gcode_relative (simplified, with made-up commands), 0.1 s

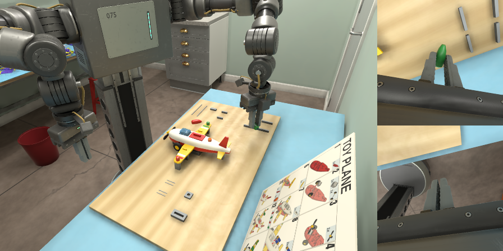R 402 -326 931, 0 0 -100, 39 -92 0, 3. L 565 212 881, 1 0 -100, 25 97 1, 16. Camera 986 -390 1364, -67 49 -56, 62 79 -4

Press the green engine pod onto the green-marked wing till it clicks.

T1 G91 G1 X0.0 Y0.0 Z0.0 A0.0 B0.0 C0.0 S6.7
T2 G91 G1 X-9.1 Y-10.0 Z0.7 A0.0 B-0.1 C-9.6 S9.7
